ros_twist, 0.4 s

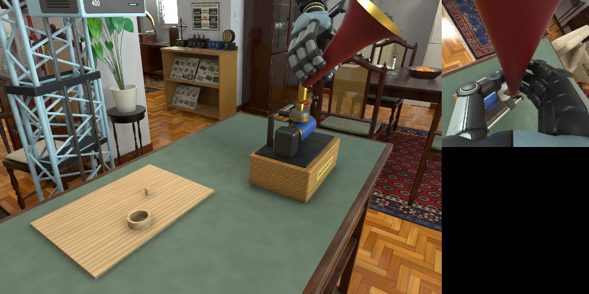R 858 -103 314, 15 -75 -65, -74 -52 42, 25, tips 0 -29 175, 30 20 178, 0 20 178, -30 18 178. Base. Camera 863 -894 446, -28 86 -41, 95 31 -1

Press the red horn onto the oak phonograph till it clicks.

twist: {linear: {x: -0.002, y: -0.002, z: -0.005}, angular: {x: 0.09, y: -0.03, z: 0.10}}
gripper: {position: 0.011}
thumb: {thumb_x: 0.000, thumb_y: 0.000, thumb_z: 0.000}
index: {index_x: 0.000, index_y: 0.000, index_z: 0.000}
middle: {middle_x: 0.000, middle_y: 0.000, middle_z: 0.000}
ring: {ring_x: 0.000, ring_y: 0.000, ring_z: 0.000}
cmd_vel: {linear: {x: 0.000, y: 0.000}, angular: {z: 0.000}}
